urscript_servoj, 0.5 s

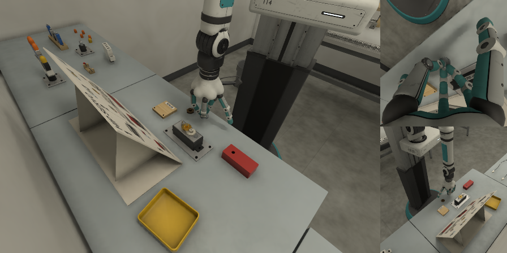R joints 15 49 127 -1 4 -3, 408 -95 869, 0 0 -100, 98 -19 0, 4, tips 0 -9 146, 93 -30 144, 6 9 146, -6 8 147, -93 -30 144. Torso joints 853. Base. Camera 862 157 1334, -57 -39 -73, -59 81 3
servoj([0.2666, 0.8555, 2.2188, -0.0241, 0.0626, -0.0553])
rq_move(249)
set_thumb([0.000, -0.009, 0.146])
set_index([0.093, -0.030, 0.144])
set_middle([0.006, 0.009, 0.146])
set_ring([-0.006, 0.008, 0.147])
set_little([-0.093, -0.030, 0.144])
set_torso([0.853])
set_base([0.000, 0.000, 0.0000])

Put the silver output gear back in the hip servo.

servoj([0.2660, 0.6953, 2.2632, 0.0112, 0.1835, -0.1122])
rq_move(250)
set_thumb([0.000, 0.011, 0.132])
set_index([0.090, -0.029, 0.145])
set_middle([-0.005, -0.007, 0.134])
set_ring([0.005, -0.008, 0.133])
set_little([-0.090, -0.029, 0.145])
